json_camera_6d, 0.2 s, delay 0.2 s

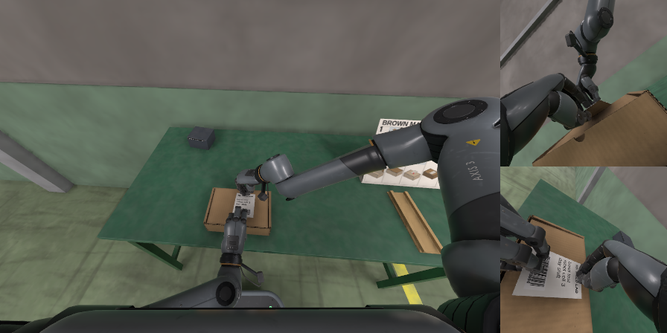R -17 103 662, 0 66 75, -87 -37 32, 0, tips 16 43 123, 24 51 125, 6 48 123, -14 43 56. L -29 171 592, 5 -32 94, -3 95 33, 5, tips 17 -36 123, 24 -57 124, 6 -58 123, -14 -43 56. Base. Head 0 49. Camera 667, 0 -66 -75
{"right": {"position": [-0.017, 0.103, 0.662], "rotation": [-0.495, 0.652, -0.575, -0.869, -0.374, 0.324], "gripper": 0.000, "thumb": [0.016, 0.043, 0.123], "index": [0.024, 0.051, 0.125], "middle": [0.006, 0.048, 0.123], "ring": [-0.014, 0.043, 0.056]}, "left": {"position": [-0.029, 0.171, 0.592], "rotation": [0.998, 0.049, -0.039, -0.034, 0.945, 0.325], "gripper": 0.005, "thumb": [0.017, -0.036, 0.123], "index": [0.024, -0.057, 0.124], "middle": [0.006, -0.058, 0.123], "ring": [-0.014, -0.043, 0.056]}, "base": [0.000, 0.000, 0.000], "head": [-0.002, 0.852]}

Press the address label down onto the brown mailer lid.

{"right": {"position": [-0.017, 0.104, 0.663], "rotation": [-0.494, 0.653, -0.574, -0.869, -0.373, 0.324], "gripper": 0.000, "thumb": [0.020, 0.066, 0.112], "index": [0.023, 0.038, 0.119], "middle": [0.006, 0.040, 0.118], "ring": [-0.013, 0.042, 0.057]}, "left": {"position": [-0.031, 0.182, 0.582], "rotation": [0.998, 0.050, -0.039, -0.034, 0.945, 0.326], "gripper": 0.011, "thumb": [0.017, -0.033, 0.123], "index": [0.024, -0.060, 0.124], "middle": [0.006, -0.060, 0.124], "ring": [-0.014, -0.040, 0.062]}, "base": [0.000, 0.000, 0.000], "head": [-0.005, 0.854]}
